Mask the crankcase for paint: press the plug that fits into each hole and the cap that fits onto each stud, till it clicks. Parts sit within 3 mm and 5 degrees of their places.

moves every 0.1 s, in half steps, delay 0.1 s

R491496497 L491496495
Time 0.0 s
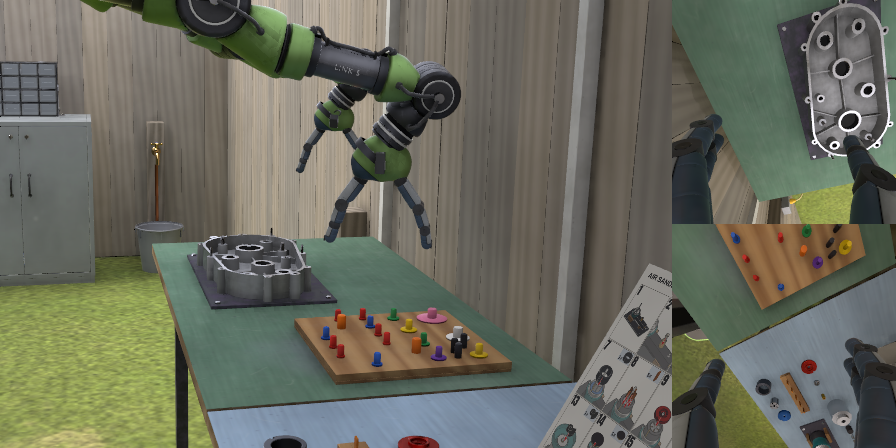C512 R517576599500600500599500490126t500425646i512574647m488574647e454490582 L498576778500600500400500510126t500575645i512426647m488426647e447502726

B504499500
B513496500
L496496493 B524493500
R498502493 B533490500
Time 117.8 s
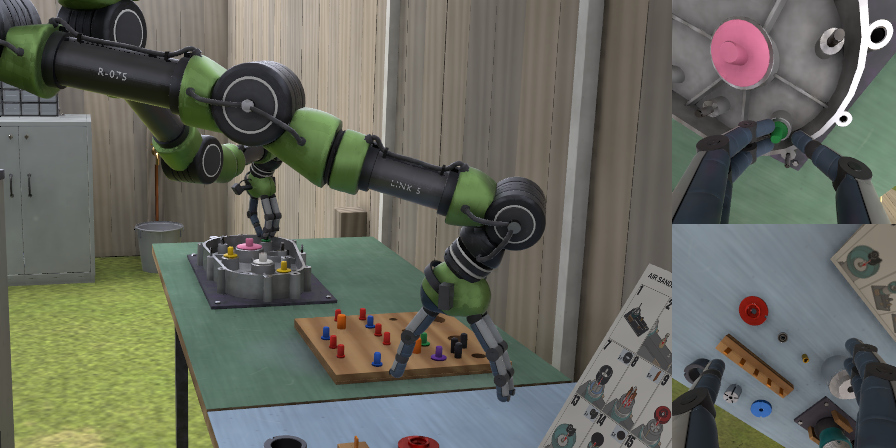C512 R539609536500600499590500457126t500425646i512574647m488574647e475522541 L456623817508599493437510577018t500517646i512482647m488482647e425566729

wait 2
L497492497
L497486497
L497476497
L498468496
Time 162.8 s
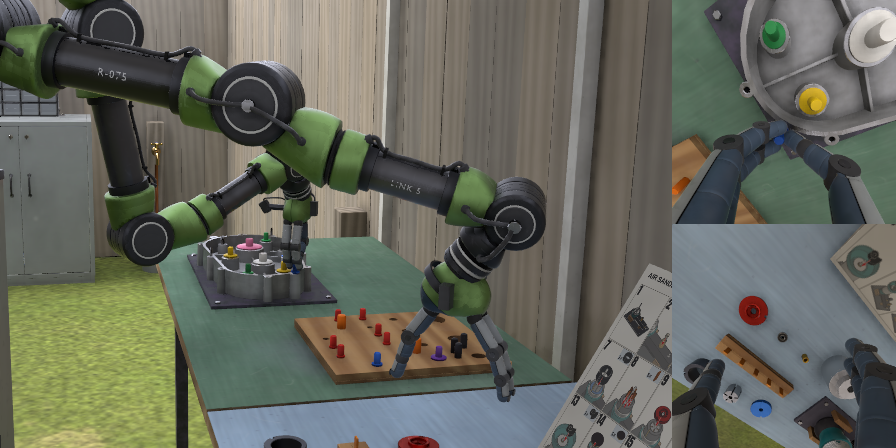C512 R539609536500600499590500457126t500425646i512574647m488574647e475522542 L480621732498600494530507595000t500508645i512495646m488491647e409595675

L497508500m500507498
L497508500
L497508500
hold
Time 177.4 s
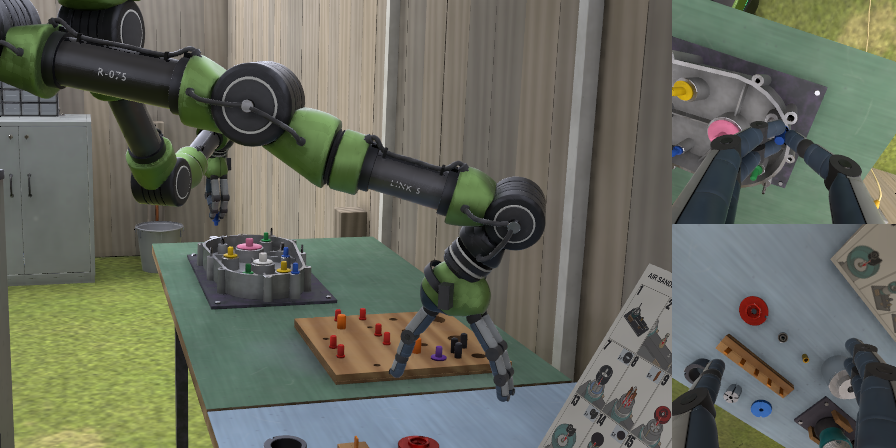C512 R539609536500600499590500457126t500425646i512574647m488574647e474522541 L426611814504600492454509588000t500509645i512493646m488491647e410577722

L492518506
L496516502
L497514500
L499510499
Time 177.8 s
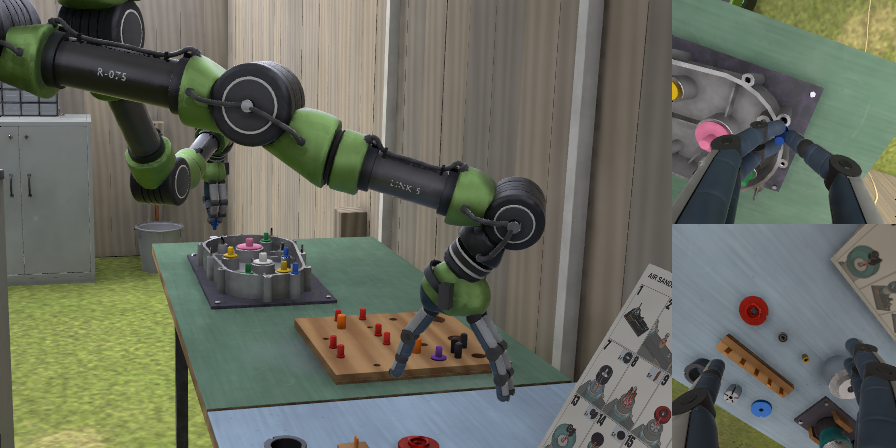C512 R539609536500600499590500457126t500425646i512574647m488574647e475522541 L425614815504600493453508588000t500509645i512493646m488491647e410577722

L499506499
hold
hold
hold
hold
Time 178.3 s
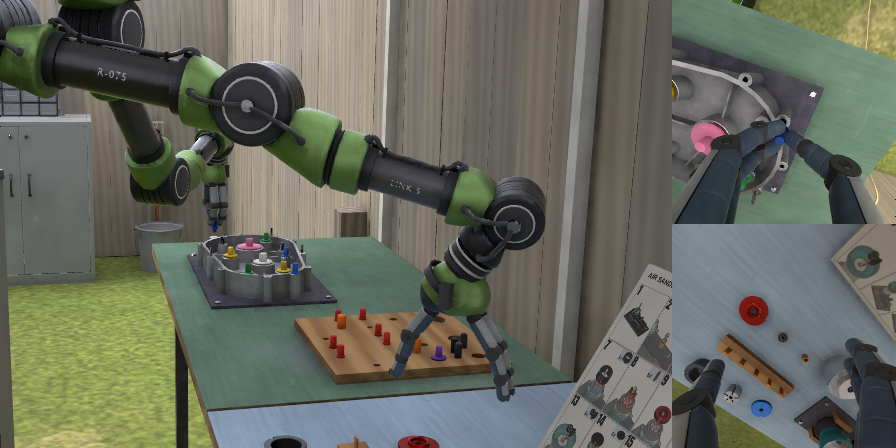C512 R539609536500600499590500457126t500425646i512574647m488574647e474522541 L425616815504600493453508588000t500509645i512493646m488491647e410577722

hold
hold
hold
L497498494
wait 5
L496500499
L496504499
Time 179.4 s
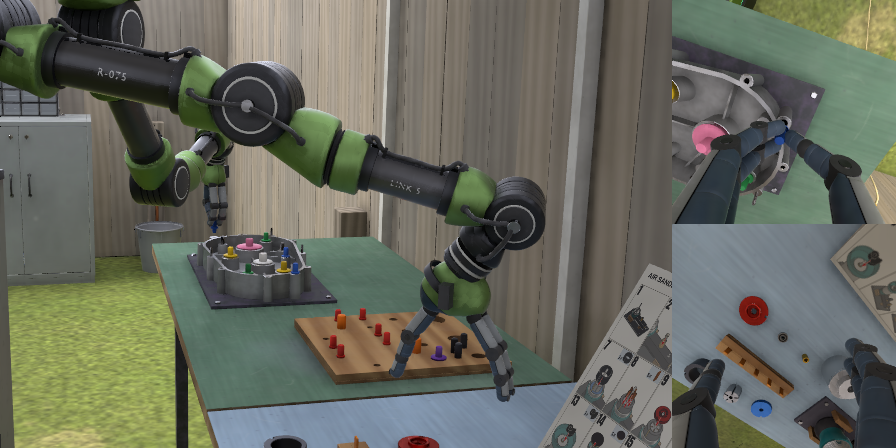C512 R539609536500600499590500457126t500425646i512574647m488574647e474522541 L425616815504600493453508588000t500509645i512493646m488491647e410577722

L494506497
L497510497
L499510499
L499512499
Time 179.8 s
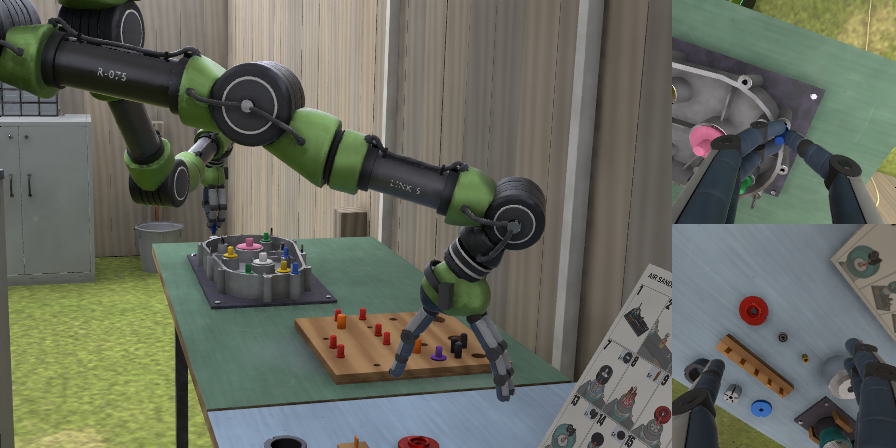C512 R539609536500600499590500457126t500425646i512574647m488574647e474522541 L425617815504600493453508588000t500509645i512493646m488491647e409577721

L499512499
L496512499
L496512499
L497510497
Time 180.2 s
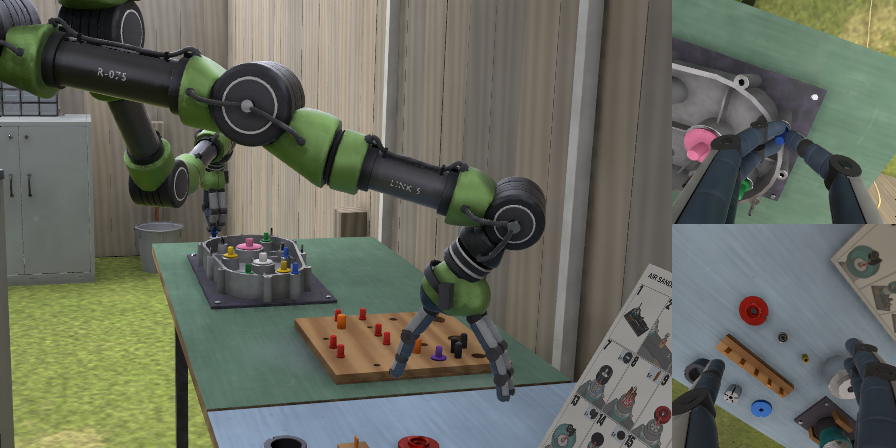C512 R539609536500600499590500457126t500425646i512574647m488574647e474522541 L425619815503600493453508588000t500509645i512493646m488491647e409578721

hold
hold
hold
hold
L499502499t500494498i500503499m500506498
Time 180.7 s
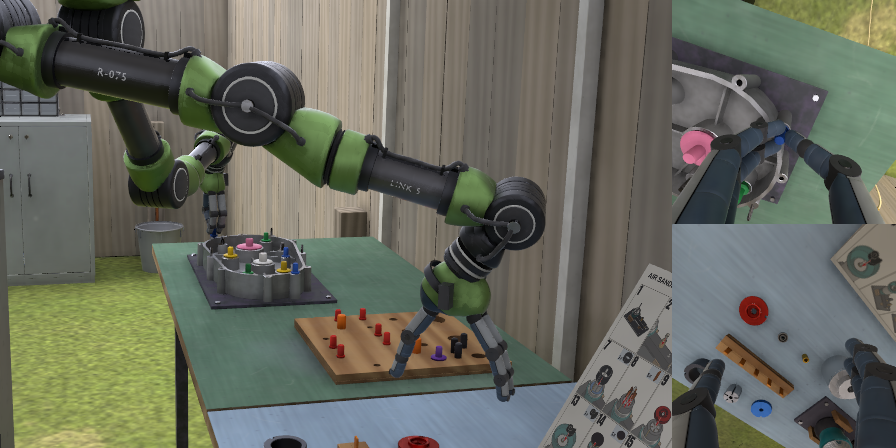C512 R539609536500600499590500457126t500425646i512574647m488574647e474522541 L425621815504600493453508588000t500509645i512493646m488491647e409578721

L499504499t500494497m500507498
L499506499i500504499
L497506497
L497508497
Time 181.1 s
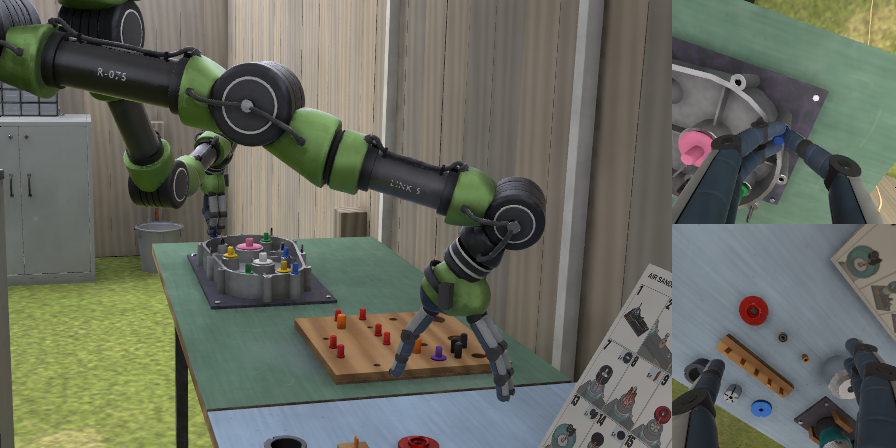C512 R539609536500600499590500457126t500425646i512574647m488574647e474522541 L425621815504600493453508588000t500508645i512493646m488492647e409578721

L497510497
hold
hold
hold
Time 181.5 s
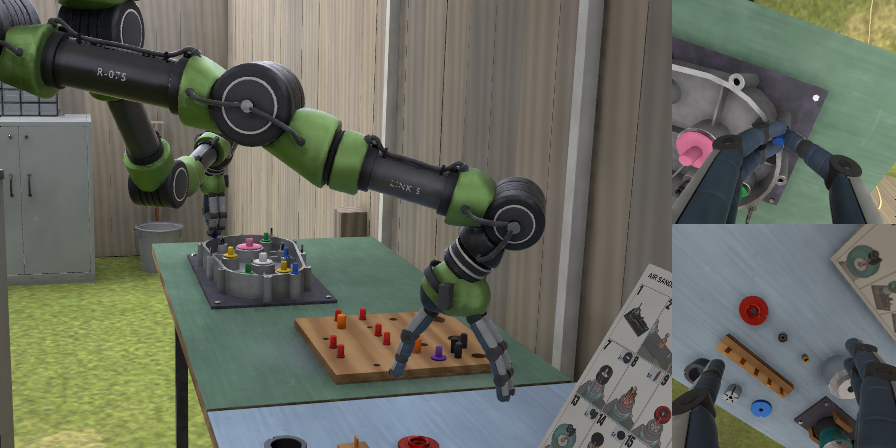C512 R539609536500600499590500457126t500425646i512574647m488574647e474522541 L425622815504600494453507588000t500508644i512494646m488492647e409578721

L498504496
L498502496
L498498496
L498496496
L498492496
L498492496
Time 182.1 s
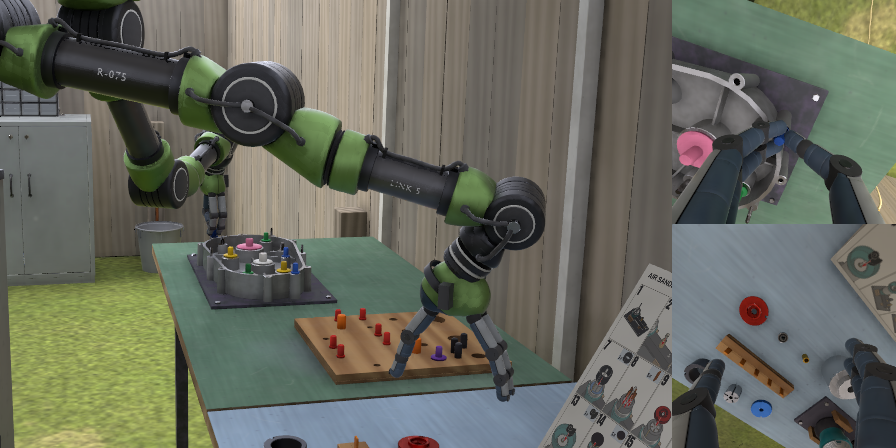C512 R539609536500600499590500457126t500425646i512574647m488574647e475522542 L425622815504600493453508588000t500508645i512494646m488492647e409578721

L498492496
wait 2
Lt500495498i500501499m500503498
Lt500501500i500495500m500498499
Lt500508500i500490500m500492499
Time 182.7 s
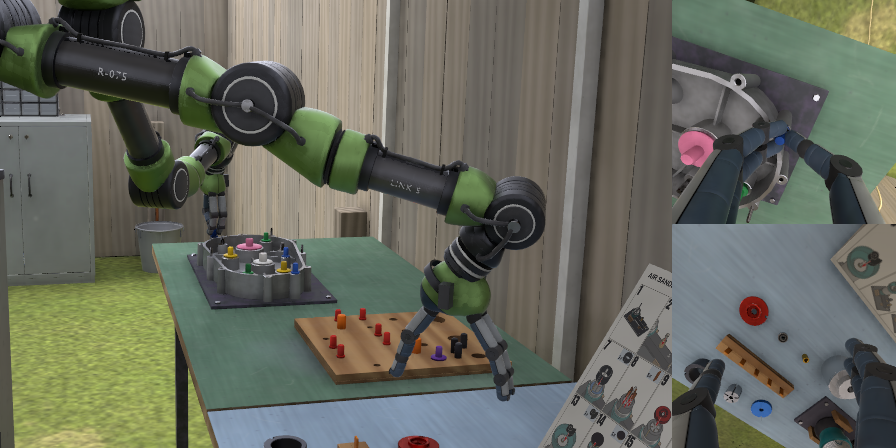C512 R539609536500600499590500457126t500425646i512574647m488574647e474522541 L425621815503600493453508588000t500509645i512495646m488493647e409578721

Lt500510501i500488501m500490500
Lt500510500i500488501m500490500
Lt500505501i500494501m500494501
Lt500502500i500498500
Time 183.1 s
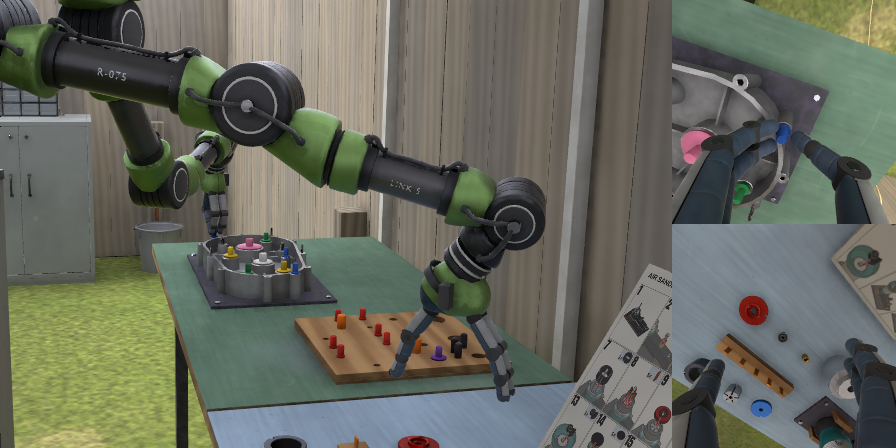C512 R539609536500600499590500457126t500425646i512574647m488574647e474522541 L425621814503600493453508588017t500518646i512484647m488484646e409578721

hold
hold
L499496499m500501500
hold
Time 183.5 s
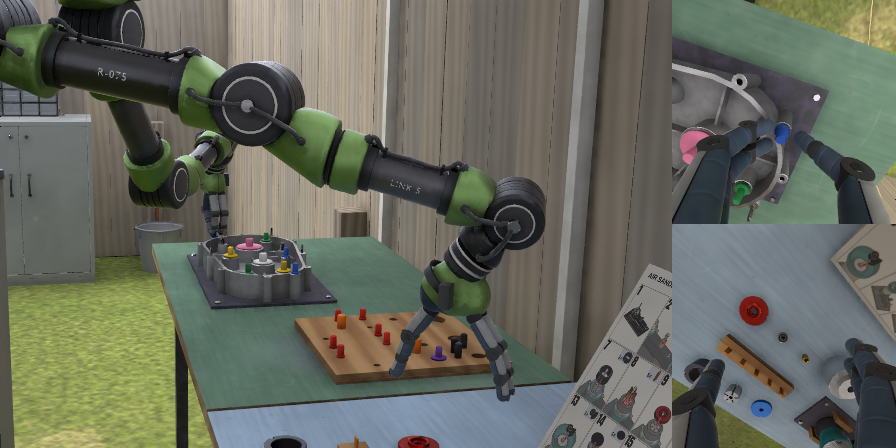C512 R539609536500600499590500457126t500425646i512574647m488574647e474522541 L425621815504600493453508588021t500520646i512482647m488481647e409578721

hold
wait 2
L499492499
L499486499
L497478497
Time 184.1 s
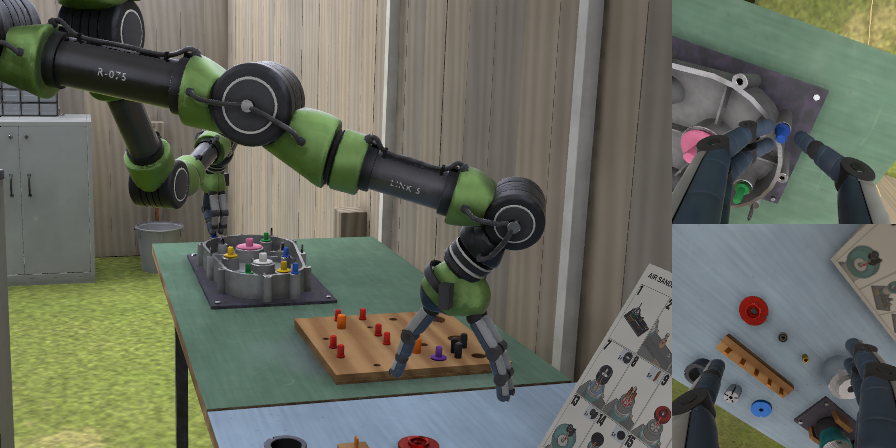C512 R539609536500600499590500457126t500425646i512574647m488574647e474522541 L425621815504600493453508588021t500520646i512482647m488482647e409578721

L497472497
L500466492
L505462486500504500500
L517468470499508499500
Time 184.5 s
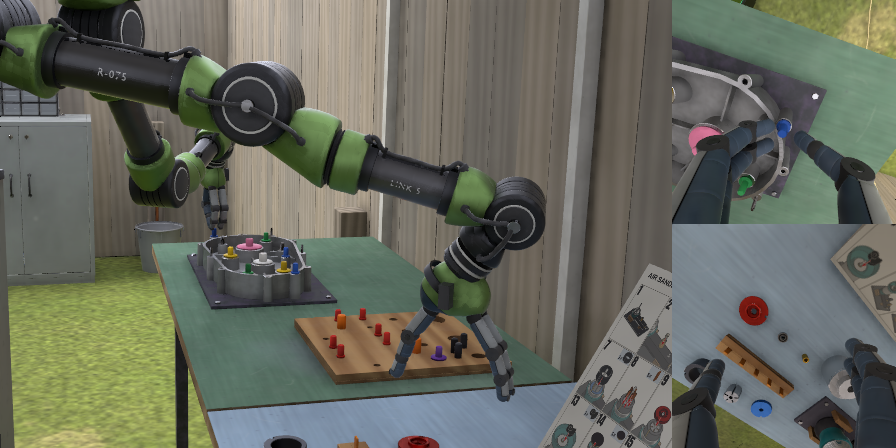C512 R539609536500600499590500457126t500425646i512574647m488574647e474522541 L425617815504600493453508588021t500520646i512482647m488482647e409578721

L530476454499512499500
L543486436500516500500
L551490425500520500500
L561490412499522501500
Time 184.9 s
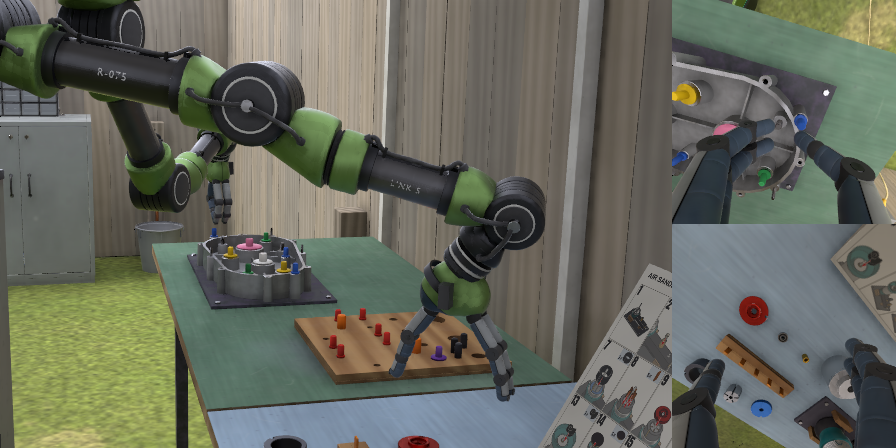C512 R539609536500600499590500457126t500425646i512574647m488574647e474522541 L430613808504600493458508590021t500520646i512482647m488482647e410580717

L568490405500526500500
L572490397499528501500
L573494396499528499500i500499500m500499500
L577498391497528500500
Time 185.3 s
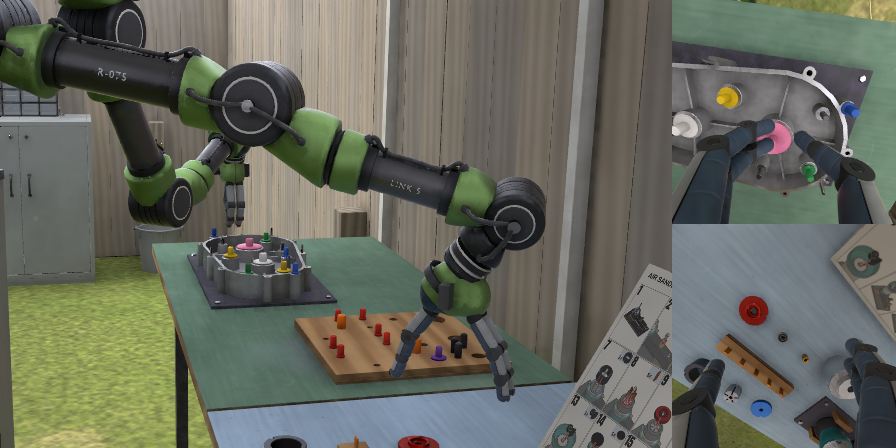C512 R539609536500600499590500457126t500425646i512574647m488574647e475522541 L441611794502600493471507595021t500520646i512482647m488482647e412586707

L580502389499530499500
L580500386499530499500
L578496384499530499500
L577494386499530499500
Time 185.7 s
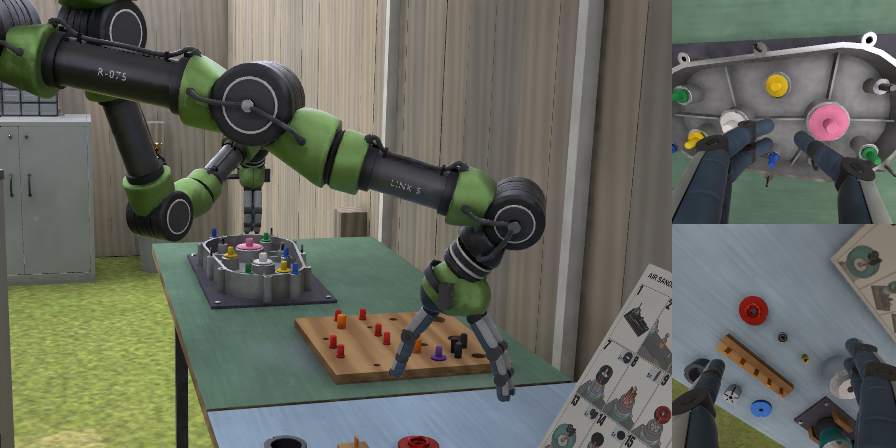C512 R539609536500600499590500457126t500425646i512574647m488574647e475522541 L454611776500600492487508599021t500520646i512481647m488481647e414590696

L576496387500530500500
L574496386500530500500
L571496386500530500500
L571496386497530500500
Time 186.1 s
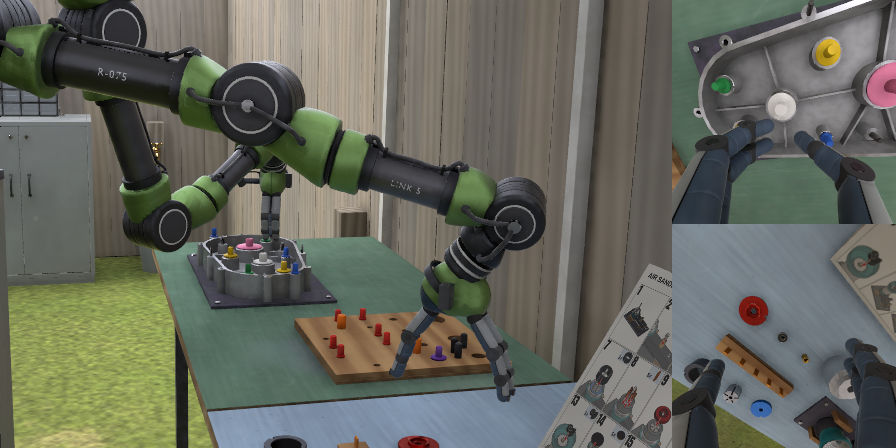C512 R539609536500600499590500457126t500425646i512574647m488574647e475522542 L467611758499600493504507600021t500520646i512481647m488481647e414592687

L572498389497530500500
L573498390497528500500
L573498393499528499500
L573502390499530499500
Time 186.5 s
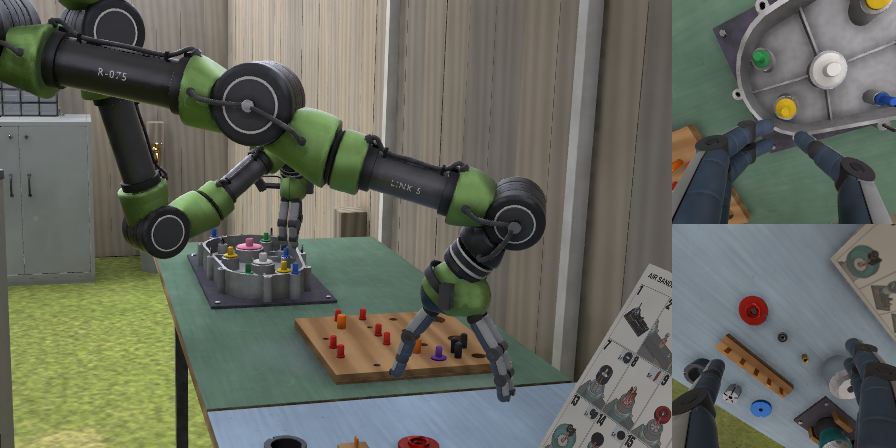C512 R539609536500600499590500457126t500425646i512574647m488574647e475522542 L479611740497600493520508598021t500520646i512481647m488481647e415594681

L574506389499530499500
L577504389499530499500
L577500389499530499500
L577500391499530499500
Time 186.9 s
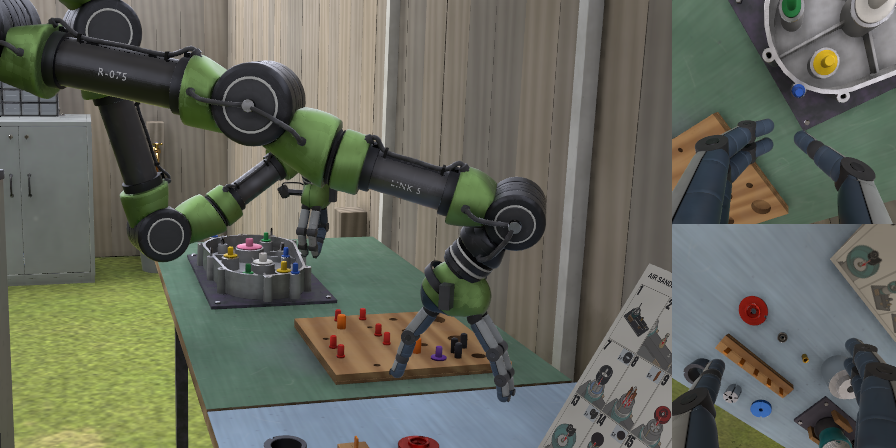C512 R539609536500600499590500457126t500425646i512574647m488574647e475522542 L491611722496600493536508593021t500520646i512481647m488481647e417594677

L577504391499530499500
L573514396499528499500
L569520400499526499500
L562526413500522500500
